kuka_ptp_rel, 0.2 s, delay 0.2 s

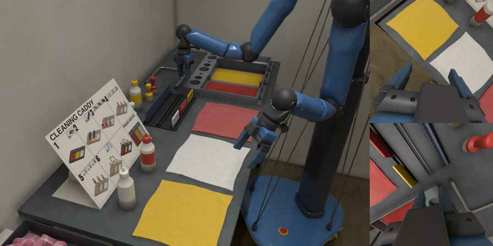R joints 17 19 92 0 -111 -58, 519 -353 927, -1 1 -100, 66 -76 -1, 34. L joints 30 -11 132 11 -92 -18, 417 360 979, 50 7 -86, 14 -99 0, 94. Torso joints 740. Base. Camera 736 1217 1708, -12 -82 -56, -99 14 0

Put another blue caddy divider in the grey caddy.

R: PTP_REL {A1 -3.79, A2 4.23, A3 -6.86, A4 -0.17, A5 2.56, A6 -1.19}
